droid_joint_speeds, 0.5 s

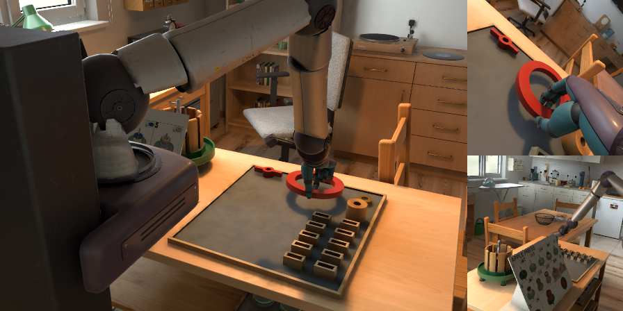R joints 35 72 20 84 -28 -9 -9, 640 -144 62, 6 0 -100, 100 7 6, 17, tips 15 30 124, 24 62 125, 6 63 125, -10 41 58, -22 41 53. Torso joints 841. Base. Camera -424 -427 651, 82 39 -41, 43 -90 1

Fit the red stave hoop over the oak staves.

[0.01, -0.05, 0.01, 0.03, 0.00, 0.02, 0.01, 0.97, 0.003, 0.000, 0.000, 0.000, -0.003, 0.000, -0.001, -0.002, -0.002, -0.002, 0.005, -0.004, -0.001, 0.002, -0.004, 0.000, 0.000, 0.000, 0.000]
